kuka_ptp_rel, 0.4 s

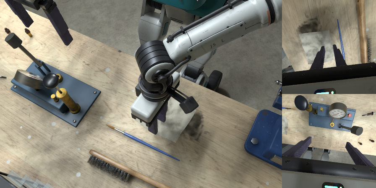R joints 123 20 -104 71 -60 98 -131, 507 -119 1070, 0 0 -100, 0 -100 0, 128. L joints -61 146 55 85 112 -71 129, 551 219 915, 11 -1 -99, 99 -4 11, 30. Torso joints 292. Camera 741 382 1580, -33 -33 -89, -51 85 -13

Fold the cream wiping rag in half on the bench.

L: PTP_REL {A1 -0.75, A2 -0.05, A3 -0.48, A4 0.32, A5 -0.55, A6 1.11, A7 0.26}
